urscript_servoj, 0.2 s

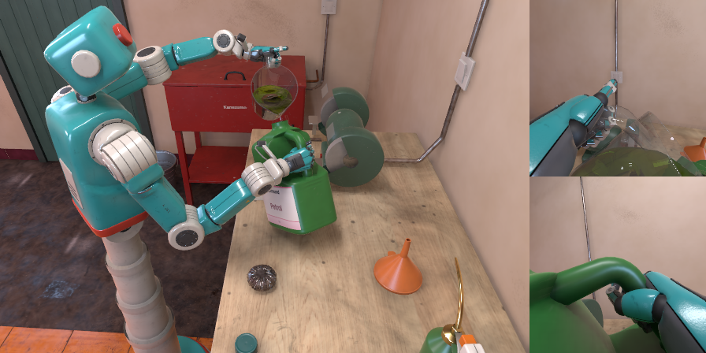R joints 15 8 24 112 30 -31 36, 428 -272 1157, 91 36 -21, 42 -76 50, 0, tips 24 43 67, 13 23 47, 4 22 47, -6 19 44, -14 19 43. L joints 105 5 -86 42 124 -33 30, 491 -97 1293, -2 -85 -52, -96 16 -22, 0, tips 42 -63 52, 14 -25 42, 3 -25 40, -8 -25 38, -19 -29 37. Torso joints 491. Camera -166 -793 1657, 52 61 -60, 75 -66 -1
servoj([0.2555, 0.1410, 0.4263, 1.9472, 0.5272, -0.5447, 0.6279]) # right
rq_move(255) # right
set_thumb([0.024, 0.043, 0.067]) # right
set_index([0.013, 0.023, 0.047]) # right
set_middle([0.004, 0.022, 0.047]) # right
set_ring([-0.006, 0.019, 0.044]) # right
set_little([-0.014, 0.019, 0.043]) # right
servoj([1.8331, 0.0870, -1.5064, 0.7300, 2.1698, -0.5799, 0.5151]) # left
rq_move(255) # left
set_thumb([0.042, -0.063, 0.052]) # left
set_index([0.014, -0.025, 0.042]) # left
set_middle([0.003, -0.025, 0.040]) # left
set_ring([-0.008, -0.025, 0.038]) # left
set_little([-0.019, -0.029, 0.037]) # left
set_torso([0.491])

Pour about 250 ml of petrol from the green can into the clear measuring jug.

servoj([0.2597, 0.1378, 0.4302, 1.9536, 0.5196, -0.5626, 0.6341]) # right
set_thumb([0.023, 0.047, 0.065]) # right
set_index([0.015, 0.030, 0.035]) # right
set_middle([0.004, 0.029, 0.037]) # right
set_ring([-0.008, 0.027, 0.035]) # right
set_little([-0.014, 0.028, 0.029]) # right
servoj([1.8413, 0.0912, -1.5136, 0.7406, 2.1644, -0.5798, 0.5245]) # left
set_thumb([0.042, -0.063, 0.053]) # left
set_index([0.015, -0.027, 0.039]) # left
set_middle([0.003, -0.027, 0.036]) # left
set_ring([-0.008, -0.027, 0.035]) # left
set_little([-0.019, -0.030, 0.037]) # left
